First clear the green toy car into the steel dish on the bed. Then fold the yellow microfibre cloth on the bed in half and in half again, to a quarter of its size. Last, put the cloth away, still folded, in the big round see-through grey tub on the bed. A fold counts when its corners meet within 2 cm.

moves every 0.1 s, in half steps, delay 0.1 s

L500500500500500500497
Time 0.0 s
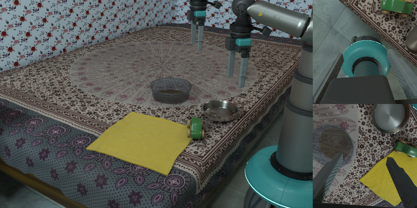C526 R540604591500600501518501402080e603536613 L563608508499600500481500598080e625559482

R499494492500494500500 L490492496500512500500
R499486477500484500500 L473482487500532500492
R497476462500472500500 L457472479500550500500
R497470450500464500497 L446462474500566500495
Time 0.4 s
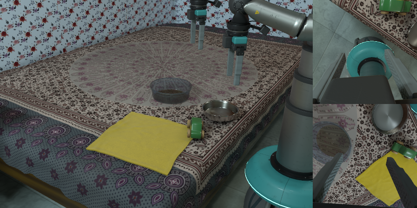C526 R540603588500600501524501403080e602535613 L560606506499600500492500600071e622559480

R496466443500460500500 L440456470500574500500
R496466443500458500500 L436456470500576500494
R496464443500458500500 L435456468499578498500
R498464442499458498497 L436454470499578498495
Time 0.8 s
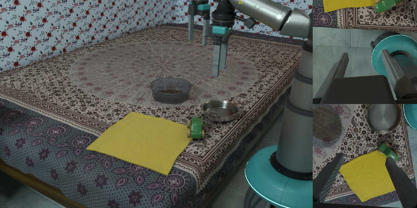C526 R539595575500600501554501416077e597535611 L546596500499600500551500586060e606555471

R497466441499458498500 L436454470502578499500
R495466441500458500500 L436456470502578499494
R496464443498458501500 L435456468500576500500
R496464443498458501500e458490481 L436454470500578500495
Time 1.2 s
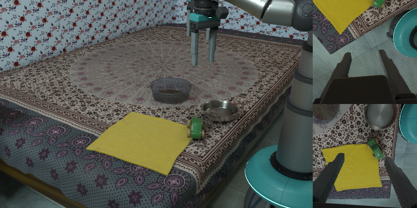C526 R538587563500600501578501437074e590536607 L532586493500600500590500544049e591545463

R497466441500458500500e448478484 L436454470500578500500
R495464441500458500497e444470484 L436454470500578500495
R496466443499460498507e447470483 L436456470503576501500
R497466445499460498500e449468480 L438456471503576501497
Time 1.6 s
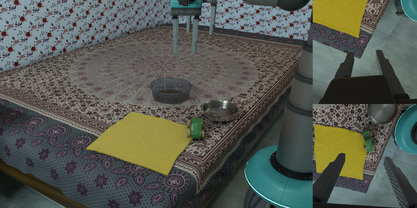C526 R537579550499600501594501465071e579532603 L518576486500600500599500486039e579531458

R497470451500464500500e455470480 L444460473500568500500
R499476460498470501500e463472483 L455468480500554500500
R500484474497482499500e477482490 L473480487501536502500
R500492489499492498503 L489492494
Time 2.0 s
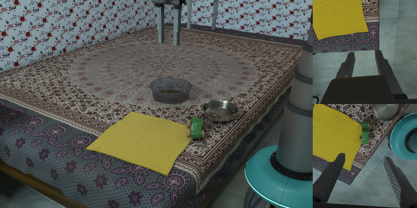C526 R537573540499600500599501490071e569525599 L507569481501600500583500444036e570518459

hold
R500502500500500500496
hold
R500500500
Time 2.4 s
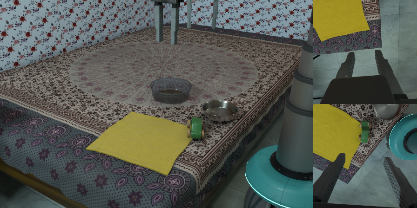C526 R537573539500600500600500491070e568524598 L506568481500600500581500441036e570517459

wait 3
R500506500 L500504500
R500514500e501512502 L500512500e499510503
R500522500e501522502 L500522500e499522503
R500528500e501532502 L500530500e499530503
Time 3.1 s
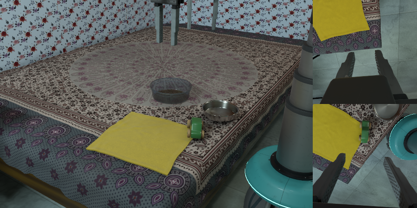C526 R537574539500600500600500491070e568525598 L506569480500600500581500441036e570518459

R500536500e501536502 L500536500e499534503
R500544500e503540501 L500544500e501538502
R498544501e503538501 L500546500e501538502
R500540500e501536502 L500540500e500536500
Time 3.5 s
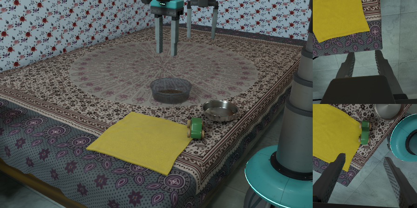C526 R537581539500600500600500491070e568533598 L506576480500600500581500441036e570525459

R500536500e501536502 L500536500e498536501
R500534500e499536503 L500534500e498536501
R500534500e500538500 L501536502e498536501
R500536500e500538500 L500536500e498536501
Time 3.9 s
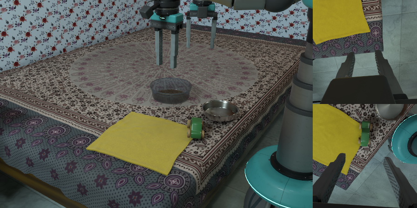C526 R537591539500600500600500491070e568541598 L506586480500600500581500441036e570533459

R500540500e500538500 L500538500e500538500
R500538500e501538502 L500538500e500538500
R500536500e501538502 L500538500e498538501
R500536500e498538501 L500536500e498536501
